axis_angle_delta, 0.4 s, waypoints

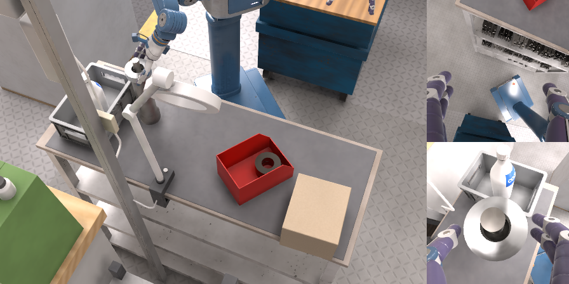R 474 -520 1304, -17 -55 -82, -96 29 0, 102, tips 0 -63 146, 12 57 147, -12 56 147. L 547 236 1359, 24 -31 -92, -49 -86 16, 126, tips 0 75 145, 12 -74 147, -12 -74 147. Camera 1620 -626 2531, -52 16 -84, 36 93 -5

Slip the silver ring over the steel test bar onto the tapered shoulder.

right position: 0.0 0.0 0.0; gripper: 10.8; thumb: 0.0 0.0 0.0; index: 0.0 0.6 0.0; middle: 0.0 0.5 0.0
left position: 0.0 0.0 0.0
